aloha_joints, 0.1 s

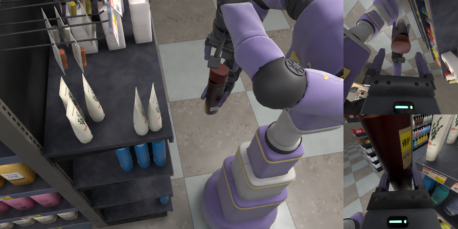R joints -2 60 -54 117 -134 -26 -13, 266 -72 1126, 64 77 0, 77 -64 -1, 45. L joints 115 2 -93 97 -66 85 144, 259 -80 1288, 0 0 -100, 77 -63 0, 68. Torso joints 599. Camera 467 403 1863, -8 -51 -85, -99 17 0
[2.001, 0.038, -1.630, 1.696, -1.159, 1.478, 2.512, 1.00, -0.041, 1.042, -0.943, 2.042, -2.344, -0.448, -0.234, 0.66, 0.599]

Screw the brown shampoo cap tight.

[2.000, 0.038, -1.632, 1.694, -1.160, 1.478, 2.512, 1.00, -0.042, 1.043, -0.943, 2.043, -2.343, -0.449, -0.234, 0.38, 0.599]
